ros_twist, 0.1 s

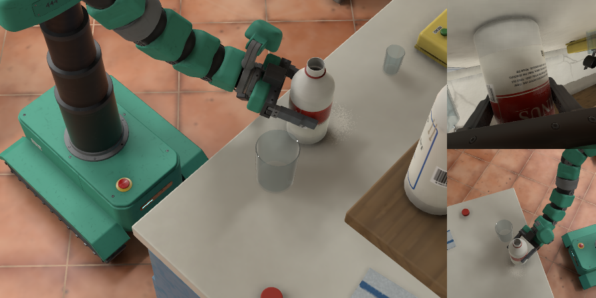R 711 89 85, 88 42 -23, -44 90 0, 79. Camera 1157 -602 1171, -39 38 -84, 72 70 -1

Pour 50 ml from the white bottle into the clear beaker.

twist: {linear: {x: 0.000, y: 0.000, z: 0.000}, angular: {x: 0.00, y: 0.00, z: 0.00}}
gripper: {position: 0.069}
